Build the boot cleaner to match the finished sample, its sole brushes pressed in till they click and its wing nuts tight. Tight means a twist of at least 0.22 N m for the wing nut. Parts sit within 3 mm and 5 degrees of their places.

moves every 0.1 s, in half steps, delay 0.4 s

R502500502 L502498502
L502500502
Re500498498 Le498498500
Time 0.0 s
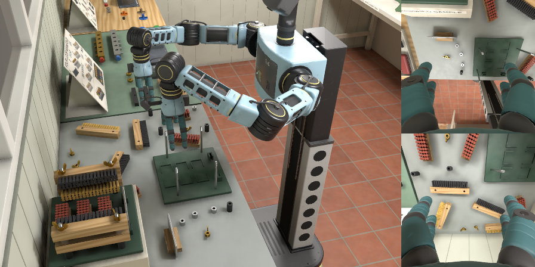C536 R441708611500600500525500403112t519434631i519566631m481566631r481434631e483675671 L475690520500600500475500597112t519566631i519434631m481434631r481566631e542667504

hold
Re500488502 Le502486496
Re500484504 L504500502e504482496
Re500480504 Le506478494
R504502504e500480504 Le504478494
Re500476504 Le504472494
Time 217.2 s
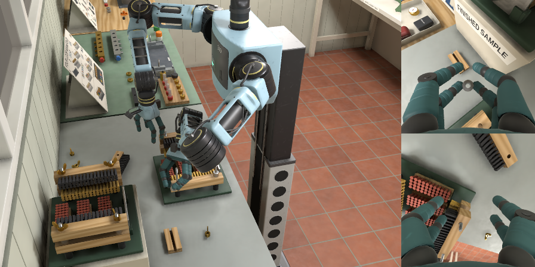C536 R446736583500600501434500575078t519453631i519547631m481547631r481453631e440647651 L471735512474571435407499536013t519515631i519485631m481484631r481515631e496671477

R388578467498442502500 L520490596r500492498e440470610
R412582472498446504500 L518508568e460478590
R438572476498452504500 L514514542m500508497e476482560
R460560482498460504500 Lr500492497
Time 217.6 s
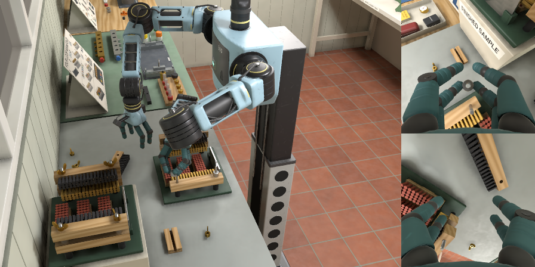C536 R432741579501600501420500560078t519453631i519547631m481547631r481453631e439651647 L472728524480571432404500529013t519515631i519485631m481485631r481515631e480662491

R478540488498470504500
R492522496
R500508498500492502500
hold
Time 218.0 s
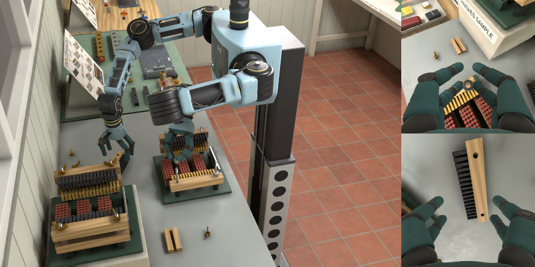C536 R415754574501600500405501532078t519453631i519547631m481547631r481453631e441662636 L474728538480570432404500528013t519515631i519485631m481485631r481515632e472658508

R502500500 Lr500491497
hold
hold
hold
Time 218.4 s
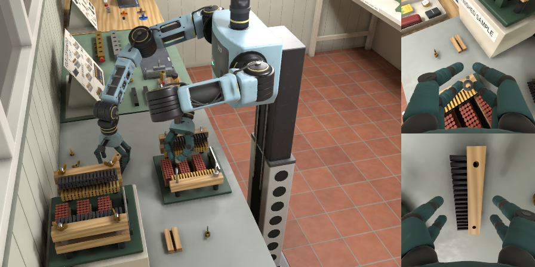C536 R412760573500600500402500519078t519453631i519547631m481547631r481453631e442667633 L474729539480571432404501528013t519515631i519485631m481485631r481515631e471657509

hold
Lm500509496r500491496
R504498500
hold
R502498500
hold
R502498500 Lm500509497
Lr500491497
R504502500 L502500498
R504516500 L498506482e502484490
R504532500 L494512466500500502500e502466484
R504544500 L494514466e500464492
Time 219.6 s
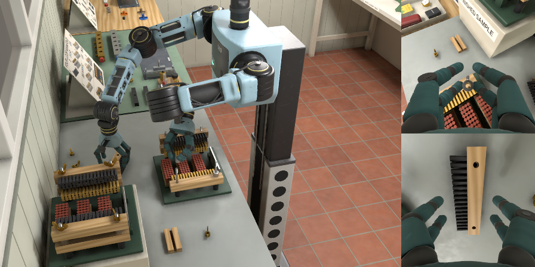C536 R412760573500600500402500519078t519453631i519547631m481547631r481453631e442667632 L474729539480571432404501528013t519515631i519485631m481485631r481515631e471657509

R502546500 L496514480m500510497e498474502
R502536500 L500516494e494488512
R502524500 L502518500e494494516
R502512502 L502514502r500490497e496498510
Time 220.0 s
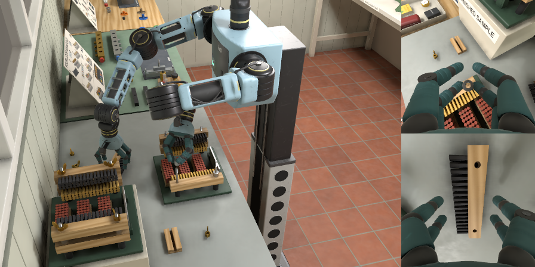C536 R412763572500600500402500519078t519453631i519547631m481547631r481453631e442668631 L473730535480571432404500528013t519515631i519485631m481485631r481515631e471655508

R502506502 L502508502e498496506
hold
hold
hold
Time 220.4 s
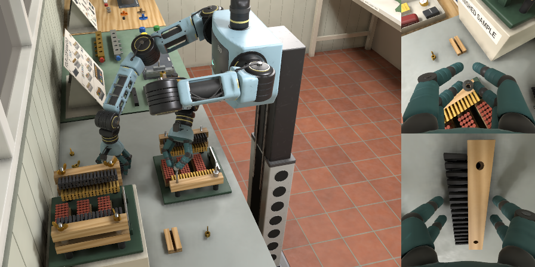C536 R412769572500600500402500519078t519453631i519547631m481547631r481453631e444673629 L473733534480571432404500528013t519515631i519485631m481485631r481515631e471652509

Rt500507500i500495500m500495500r500506500 L502510500
Rt500513500i500489500m500489500r500512500 L502520500
Rt500512500i500489500m500489500r500512500 L502526500
Rt500512500i500489500m500489500r500512500 L502522502
Rt500512500i500488500m500488500r500512500 L502514502
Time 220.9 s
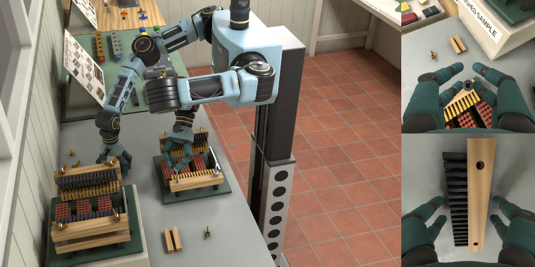C536 R412770572500600500402500518078t519453631i519547631m481547631r481453631e445674628 L473734534480571432404500528013t519515631i519485631m481485631r481515631e471651510

Rt500501500i500499500m500499500r500505500
Rt500508498i500485497m500485497r500513497
R502498502t500518495i500470492m500471492r500526492 Lm500511496
R502492500t500525493i500461487m500461487r500536487
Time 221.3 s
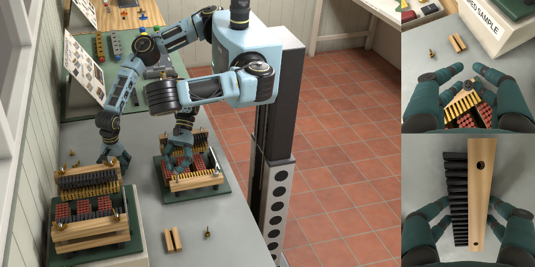C536 R412770572500600500402500518055t519466631i519537631m481537631r481465631e445674628 L473737534480571432404500528013t519515631i519485631m481485631r481515631e470654511

R504482500
R504466500t500524493 Lr500489496
R504452502
R502442502
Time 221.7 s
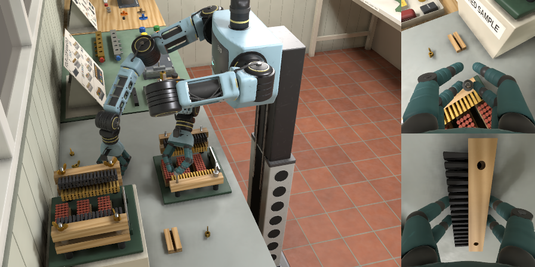C536 R412770572500600500402500518052t519467631i519536631m481536631r481467631e445674628 L473738534480571432404500528013t519515631i519485631m481485631r481515631e470654512

R502444500
R502460500
R502478500
hold
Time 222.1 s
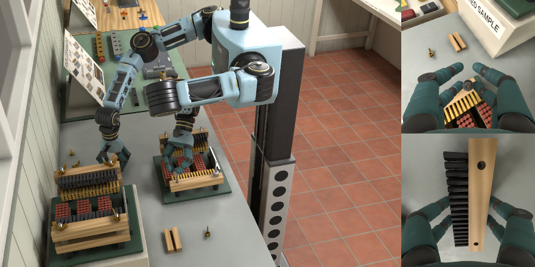C536 R412764572500600500402500518051t519468631i519536631m481535631r481468631e443671630 L473738534480571432404500528013t519515631i519485631m481485631r481515631e470654512

hold
hold
L504518500
L504536500
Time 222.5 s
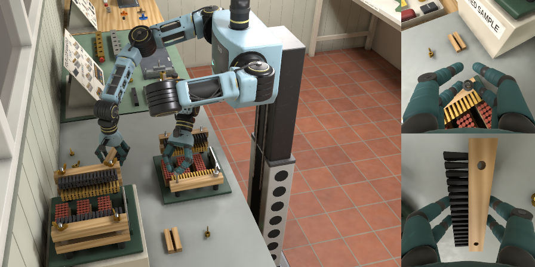C536 R412758572500600500402500518051t519468631i519536631m481535631r481468631e442666633 L473738534480571432404500528013t519515631i519485631m481485631r481515631e470654512

L502550500
L502550500
L502538500
L504526500
hold
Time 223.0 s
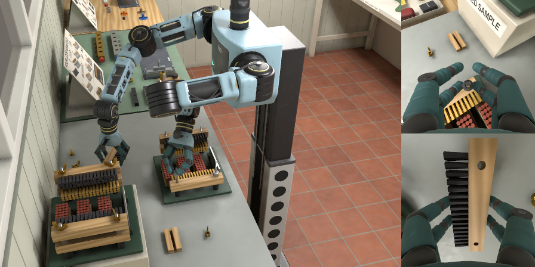C536 R412758572500600500402500519051t519468631i519536631m481535631r481468631e442666633 L473741534480571432404500528013t519515631i519485631m481485631r481515631e470656512

L502506500
hold
L502502500m500512496
hold
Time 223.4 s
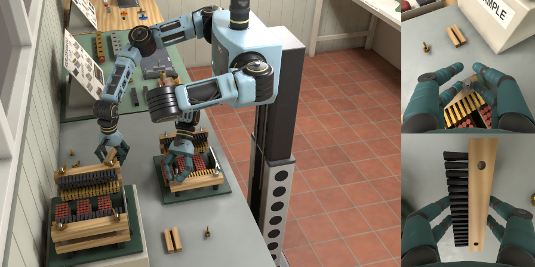C536 R412758572500600500402500519051t519468631i519536631m481535631r481468631e442666633 L473748534480570432404500528013t519515631i519485631m481485631r481515631e470661514

hold
R504470506 L502500500t500511500i500489500m500500497r500500497
R506442514500498500500 L502498502m500498497r500502497
R518410530500486500500 L504490508m500496497r500504498
R530398544500468500500 L508480516500500500500m500495499r500505499
